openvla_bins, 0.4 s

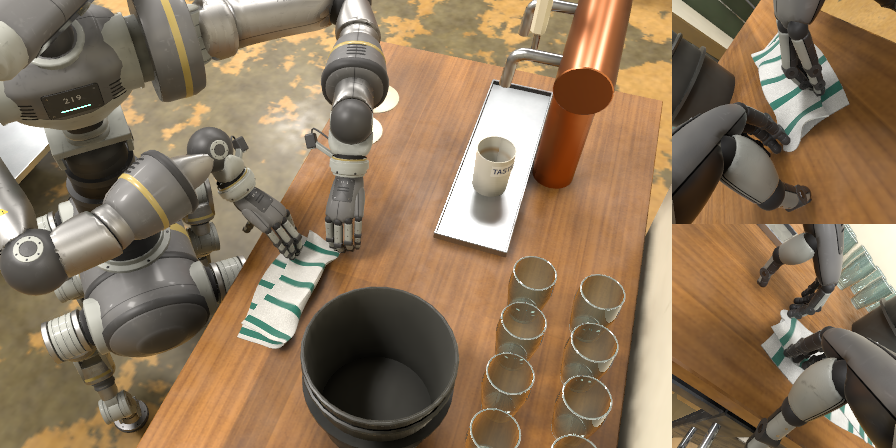R -112 24 1241, -3 68 73, 91 32 -26, 81, tips 12 -10 103, 18 88 105, 4 91 105, -11 90 103, -24 88 86. L 13 15 1243, 15 63 76, 27 -77 58, 45, tips 12 -11 105, 18 -69 105, 4 -68 105, -11 -68 102, -23 -70 92. Camera 1869, -1 -65 -76

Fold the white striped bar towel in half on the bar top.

128 128 128 128 128 128 255 128 128 128 128 128 128 128 127 127 128 128 128 128 128 128 129 111 114 128 128 128 141 128 128 128 127 131 128 128 128 128 128 128 128 128 128 128
